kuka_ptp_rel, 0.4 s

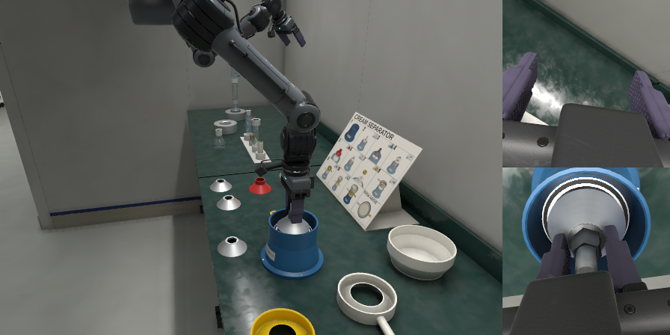R joints 10 70 -52 82 -47 -14 88, 291 -530 146, 0 0 -100, -1 -100 0, 37. L joints 17 22 -13 116 24 -94 14, 574 334 501, 61 25 -75, 40 -92 2, 94. Torso joints 767. Base. Camera 18 -1290 642, 19 89 -41, 98 -21 -2

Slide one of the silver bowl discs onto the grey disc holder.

R: PTP_REL {A1 -0.05, A2 -0.84, A3 -0.22, A4 -1.15, A5 0.52, A6 -0.01, A7 -0.71}
R: GRIP(34.5)
